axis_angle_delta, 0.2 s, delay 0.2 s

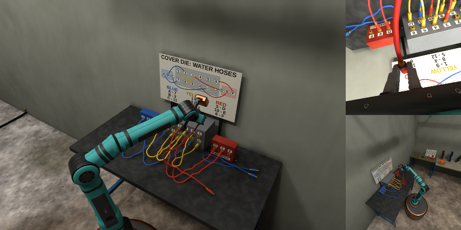R 485 -375 348, 65 -24 -72, 35 94 0, 17. Base. Camera -718 -495 1220, 80 19 -57, 22 -97 0

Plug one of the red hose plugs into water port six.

position: 4.6 2.1 -10.7; rotation: 0.33 0.94 0.04 5.6; gripper: 0.0
base: 0.0 0.0 0.0
